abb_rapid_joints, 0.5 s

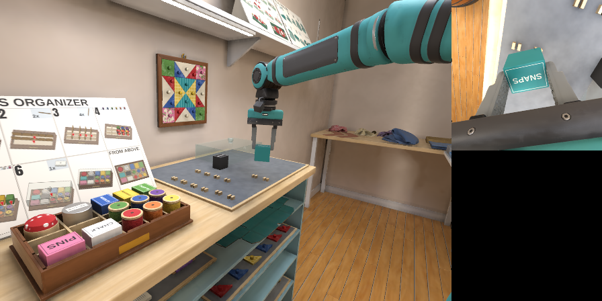R joints 47 -1 99 0 82 37, 461 -435 977, 0 -1 -100, 99 10 0, 49. Camera 365 355 1136, 27 -94 -22, -96 -28 4
MoveAbsJ [47.2,-0.7,98.7,-0.3,81.5,36.9], vmax, fine, tool0;
g_MoveTo 49.4;

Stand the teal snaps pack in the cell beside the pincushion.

MoveAbsJ [34.7,-3.6,101.9,0.0,81.6,35.8], vmax, fine, tool0;
g_MoveTo 44.5;
